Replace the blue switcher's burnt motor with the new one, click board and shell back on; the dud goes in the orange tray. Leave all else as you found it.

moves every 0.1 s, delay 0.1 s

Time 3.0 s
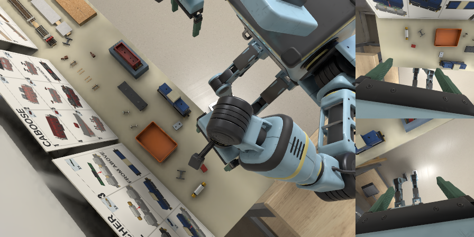C570 R505686400501600501445500583110e461666453 L522672291500600500445500584110e587652270

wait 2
L500500502501500500500
L499501505503500501500
L499502508504500501500
L498502511506500501500e503501499
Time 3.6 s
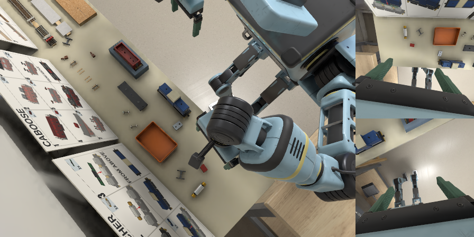C570 R505686400501600501445500583110e461666453 L521672293500600504445497584110e587653269

L498502514509500502500e504498499
L498502517510500502500e505501498
L498501521512500502500e504503498
L498500525514499502500e504503498
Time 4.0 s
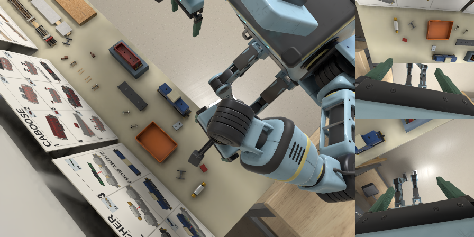C570 R505686400501600500445500583110e461666453 L520673301497598519446483582110e588653269

L499498527516498502500e504503498
L499496529518498501500e504503498
L499494532520497501500e504503498
L500490533522496500500e507504497
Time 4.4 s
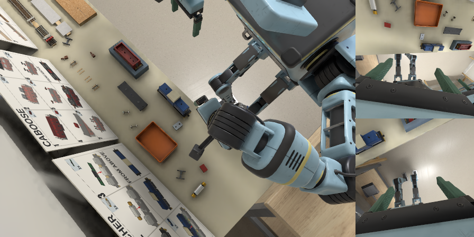C570 R505686400501600501445500583110e461666453 L520671314494590544444461573110e590654268

L500486534524495499500e507504497
L500481534525494498500e508503497
L500477533527493496500e508504497
L500472531528491495500e508505497
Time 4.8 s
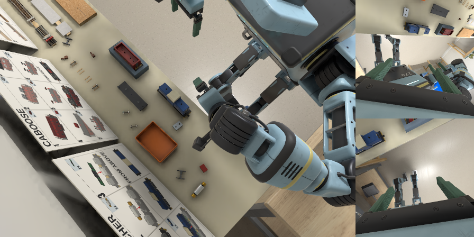C570 R505686400501600500445500583110e461666453 L520664329492568573436440548110e593656267

L498468527530490493500e508505497
L497464523531490491500e509504497
L495461517531489489500e509505497
L492460511532488487500e510505497
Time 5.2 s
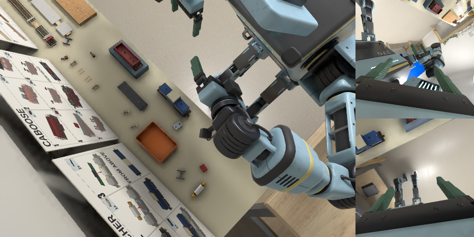C570 R505686400501600500445500583110e461666453 L519648339485531594423437509110e596657266

L489460504533487485500e510506497
L485461496533487482500e509508497
L482464489533487480500e510507497
L479469482534487478500e509504498
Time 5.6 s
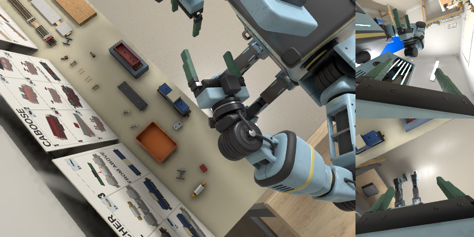C570 R505686400501600501445500583110e461666453 L513631338469490595411467468110e600660265

L477475476534487476500e509506498
L475484471533488474500e509507498
L473491468533488473500e510506498
L471497467534489469500e506503499
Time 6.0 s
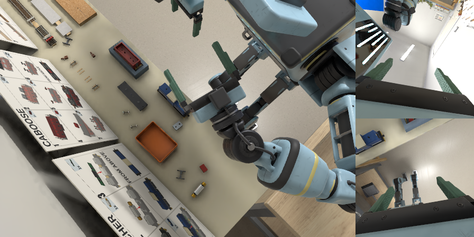C570 R505686400501600501445500583110e461666453 L502623326444464574417524449110e604662264

L471506470536492466500e503506499
L472513473536493465500e502506499
Re500501499 L474523477536494464500e500504499
L479529481535495464500
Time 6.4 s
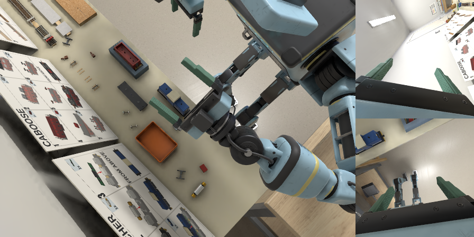C570 R505686400501600501445500583110e461666453 L489628315418469549452583472110e605663263

L485536486533496464500
L490540491532496465500e499505499
L495543496530496465500e499503499
L501544502528497466500e500502499
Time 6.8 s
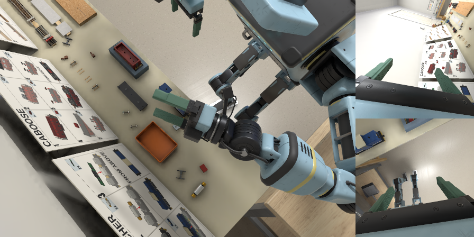C570 R505686400501600501445500583110e461666453 L484645310407498536505598518110e605665263

L507543506526497467500e499502500
L512543509524497468500
L516540512521498469500
L519537514518498471500
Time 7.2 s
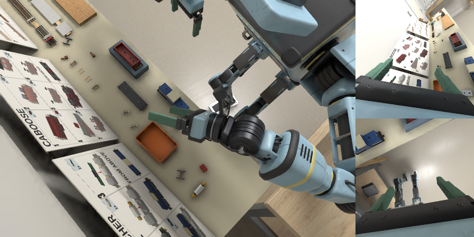C570 R505686400501600500445500583110e461666453 L489664314413530538547572551110e605666263

L521532515516498472500
L523529515515499474500
L524524515513500477500e499504500
L523521513510500479500e498505500
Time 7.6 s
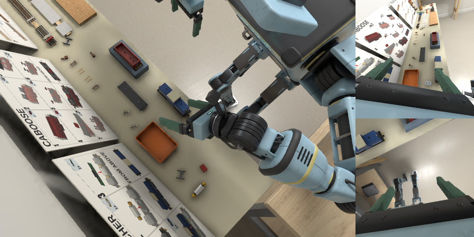C570 R505686400501600501445500583110e461666453 L499677321429552546568536564110e606667263

L521517512508500481500e497504500
L520513511507500483500e498502500
L518511509506500486500
L515508507505500489500
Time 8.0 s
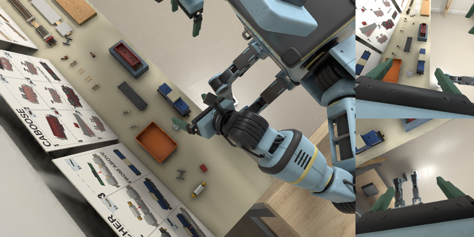C570 R505686400501600501445500583110e461666453 L507683325444564553574510567110e605668263

L511506506503500491500
L508504504502500494500
L504502502501500497500
hold
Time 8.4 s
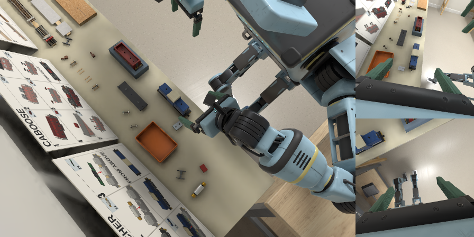C570 R505686400501600500445500583110e461666453 L511685327450567555574500567110e605668263

L500500500
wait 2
R499502492500506500460e501491501 L500511501500500500460
R497503482500512500460e501486497 L499522502500500500460
R495504472500518500460e503479492 L499530501500500500460
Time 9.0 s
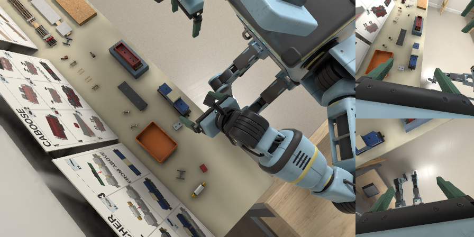C570 R504686398501600501450500587099e461663453 L511688328450567555574500567093e605669263

R495506466500523500464e504475488 L499534502500500500463
R494506463499526500500e505475486 L499534502
R494506462499526500500e506475484 L499533502500501500500
R494507463499526500500e506484478 L500529502
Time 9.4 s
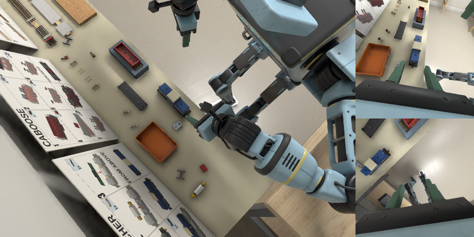C570 R502689383501600501482499598055e464652446 L510703328450567555574500567049e606676263

R494506463499526500500e505493474 L500521502
R493507462499526500500e505497472 L500512501
R494507462500526500500e506496472
R494507463500526501500
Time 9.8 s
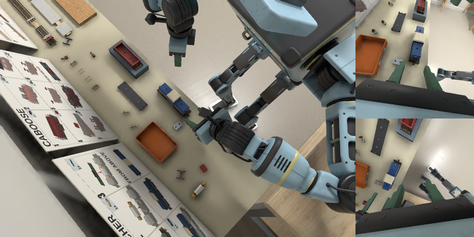C570 R498692367501600500521499598055e466650434 L510710329450567555575500567049e606678263

R494507463499526501500
R495509465499526500500
R495512469499525500500
R496519476499520500500
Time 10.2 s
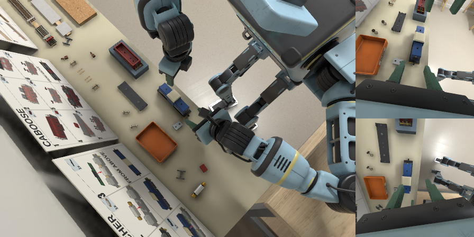C570 R496696352500600501557499582055e469650422 L510710329450567555575500567049e606678263

R497525483500515500500
R499524491500510500500
R500520497499507500500
R500511500
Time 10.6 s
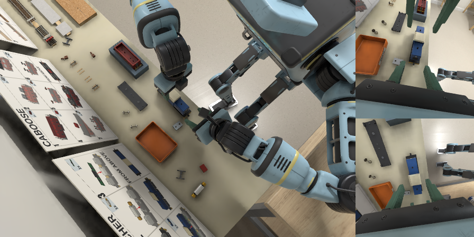C570 R495706345500600501573499568055e470654418 L510710329450567555575500567049e606678263

hold
hold
hold
R501508500 L493502507
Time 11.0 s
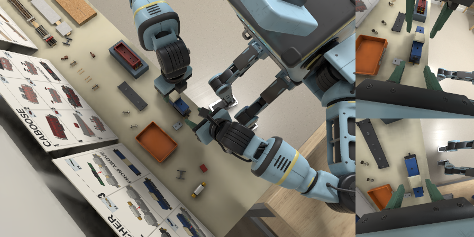C570 R495707346500600500574500567055e469655419 L510710329450567555575500567049e606678263

R501517500 L487506514500499499500
R500521501 L486513515
R500520500500500501500 L489518512
R500517500 L493517508
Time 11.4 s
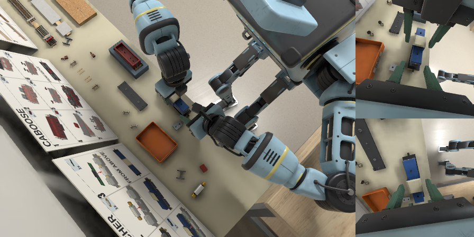C570 R495716346500600500574500567055e469659418 L505715335451567555574499567049e598680264

R500512500e500502499 L496512505
R500506500 L498506502
hold
L500501500
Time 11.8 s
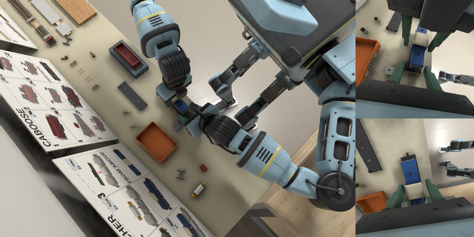C570 R495719346499600500574501567055e469660418 L504719336451567555574499567049e596682265

R500500500500500500460 L500501500500500500460
R500500500500500500460 L500500500500500500460
R500500500500500500460 L500499500500500500460
R500500500500500500464 L500500500500500500465
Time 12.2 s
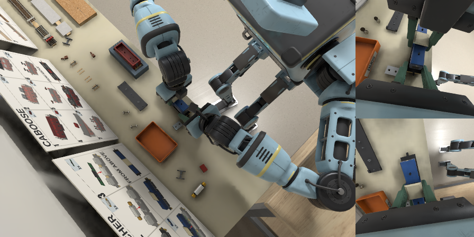C570 R495719346499600500574500567034e469660418 L504719336451567555574499567035e596682265

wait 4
R500497500
R500495500
R500492500
R500489500 L501501500500500500500
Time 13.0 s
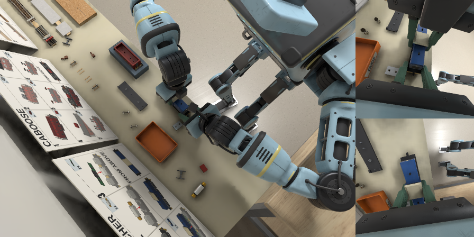C570 R495717346499600500574501567034e469659418 L504719336451567555574499567035e596682265

R500484500
R499479499
R493481493
R487487488
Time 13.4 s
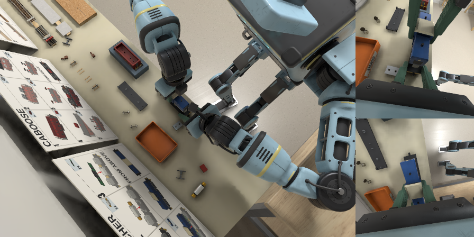C570 R494710345499600500574501567034e470655418 L504719336451567555574499567035e596682265

R485493485
R486497487500499500500
R492500493
R497500497500500500500
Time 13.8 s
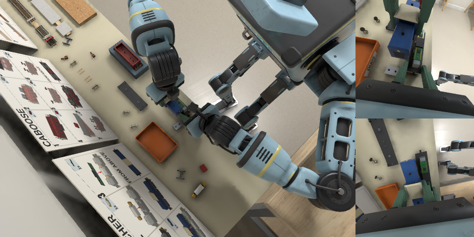C570 R488708339500600500574500568034e471655414 L504719336451567555574499567035e596682265

hold
R500500500
R500499501
R496491504
R490483508
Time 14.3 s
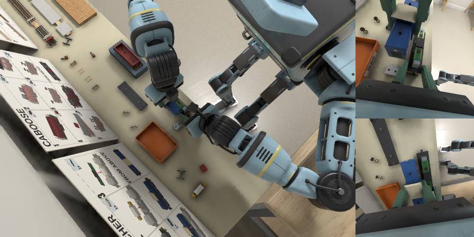C570 R488707340500600500574500567034e471655415 L504719336451567555574499567035e596682265

R475487518
R460495528
R452499534
R450500535e488503538
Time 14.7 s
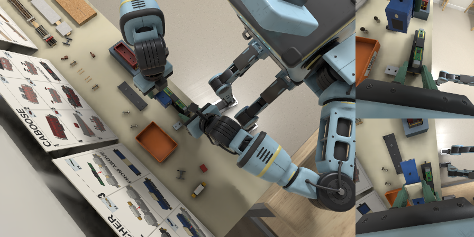C570 R475703349500600500574500567034e466655427 L504719336451567555574499567035e596682265

R449501535500501500500e491501537
R449500535
R450499536
R451500535
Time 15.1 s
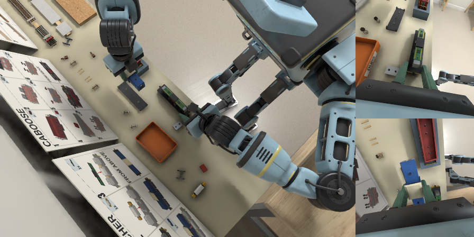C570 R453703364500600500574500567034e463656442 L504719336451567555574499567035e596682265

R455506531
R463512526
R476521516
R489528507
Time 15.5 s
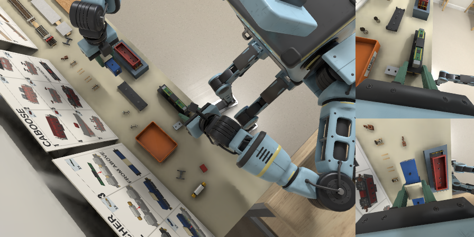C570 R435707377500600500574500567034e462660449 L504719336451567555574499567035e596682265

R496531502
R499529500
R500521500e499506500
R500513500
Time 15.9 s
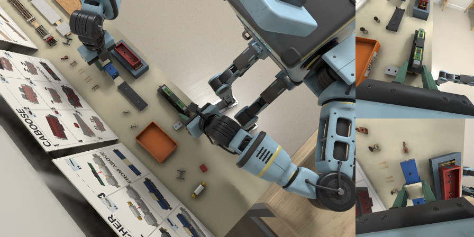C570 R433719378500600500574500567034e461665450 L504719336451567555574499567035e596682265

R500508500
R501508500
R500505500
hold
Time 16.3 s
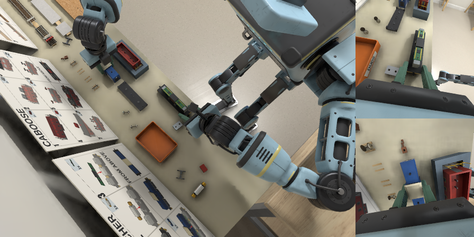C570 R433723378500600500574500567034e461666450 L504719336451567555574499567035e596682265

hold
R501501500
R501500501500500500521
hold
hold
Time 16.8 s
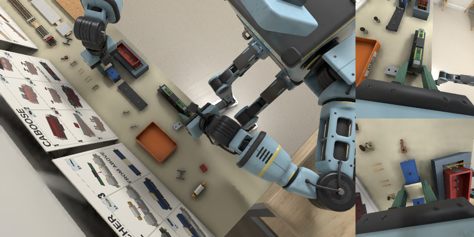C570 R434723379499600500574500567051e461666450 L504719336451567555574499567035e596682265

hold
hold
hold
R500489500
R501476500
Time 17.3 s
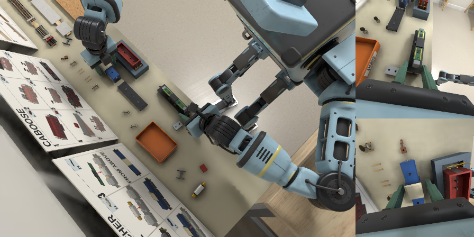C570 R433722379500600500574500567055e461666450 L504719336451567555574499567035e596682265

R502464499
R505460498500500500476
R518465490
R534476482
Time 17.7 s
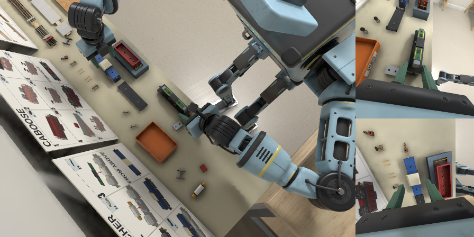C570 R437706377499600500575500567039e462659449 L504719336451567555574499567035e596682265

R547488475e503489487
R554496472e503492483
R556500470500500499500e504493477
R557500469e505495471
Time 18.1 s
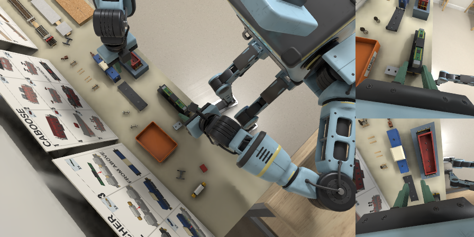C570 R459703365500600500574500567031e463655441 L504719336451567555574499567035e596682265

R556500470e506496470
R556500471e509494466
R554500471
R550501474
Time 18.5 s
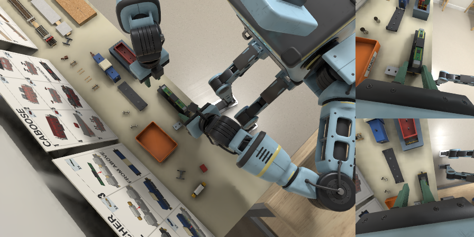C570 R483703352500600500575500567031e467653427 L504719336451567555574499567035e596682265

R537503480
R523506488
R510504494
R503502498
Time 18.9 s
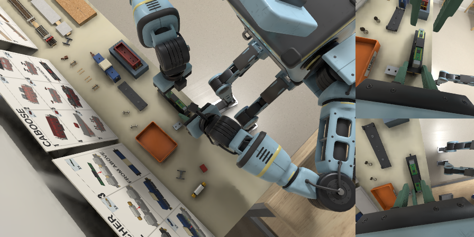C570 R495704345500600500575500567031e470653418 L504719336451567555574499567035e596682265

hold
hold
R500508501500499500500
R501517501
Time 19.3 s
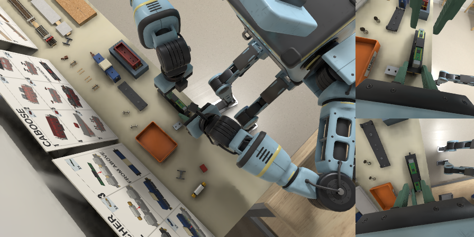C570 R495706345500600500574500567031e470653418 L504719336451567555574499567035e596682265

R501521501
R500520500
R500517500
R500512500
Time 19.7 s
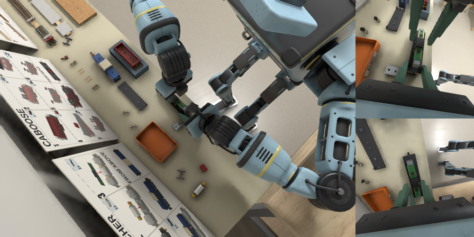C570 R495714346500600500574500567031e469658418 L504719336451567555574499567035e596682265

R500506500
hold
hold
R500500500500500500469
hold
